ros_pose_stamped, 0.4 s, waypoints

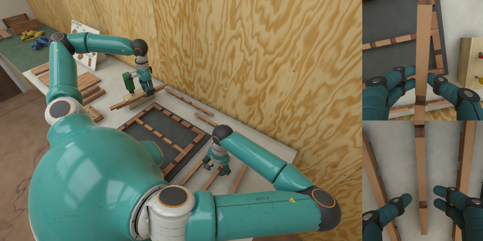R 343 -185 67, 0 0 -100, -1 100 0, 34, tips 0 -26 145, 12 25 147, -12 25 147. L 411 291 209, -1 5 -100, 24 97 4, 12, tips 0 13 145, 12 -16 146, -12 -16 146. Base. Camera -32 -346 794, 50 46 -73, 65 -76 -3
right_pose: {position: {x: 0.3429, y: -0.1854, z: 0.0672}, orientation: {x: 0.005, y: -1.000, z: 0.000, w: 0.002}}
right_gripper: {position: 0.0338}
right_thumb: {thumb_x: 0.0000, thumb_y: -0.0258, thumb_z: 0.1452}
right_index: {index_x: 0.0115, index_y: 0.0249, index_z: 0.1468}
right_middle: {middle_x: -0.0115, middle_y: 0.0251, middle_z: 0.1466}
left_pose: {position: {x: 0.4109, y: 0.2906, z: 0.2095}, orientation: {x: -0.123, y: -0.992, z: -0.022, w: 0.008}}
left_gripper: {position: 0.0117}
left_thumb: {thumb_x: 0.0000, thumb_y: 0.0131, thumb_z: 0.1447}
left_index: {index_x: 0.0115, index_y: -0.0158, index_z: 0.1465}
left_middle: {middle_x: -0.0115, middle_y: -0.0157, middle_z: 0.1463}
base: {forward: 0.0000, left: 0.0000, turn_left: 0.000}

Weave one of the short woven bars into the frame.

right_pose: {position: {x: 0.3430, y: -0.1853, z: 0.0672}, orientation: {x: 0.005, y: -1.000, z: 0.000, w: 0.002}}
right_gripper: {position: 0.0341}
right_thumb: {thumb_x: 0.0000, thumb_y: -0.0261, thumb_z: 0.1451}
right_index: {index_x: 0.0115, index_y: 0.0251, index_z: 0.1468}
right_middle: {middle_x: -0.0115, middle_y: 0.0260, middle_z: 0.1465}
left_pose: {position: {x: 0.3795, y: 0.2820, z: 0.0922}, orientation: {x: -0.012, y: -1.000, z: -0.019, w: 0.009}}
left_gripper: {position: 0.0005}
left_thumb: {thumb_x: 0.0000, thumb_y: -0.0110, thumb_z: 0.1317}
left_index: {index_x: 0.0115, index_y: 0.0061, index_z: 0.1366}
left_middle: {middle_x: -0.0115, middle_y: 0.0047, middle_z: 0.1376}
base: {forward: 0.0001, left: 0.0000, turn_left: 0.000}
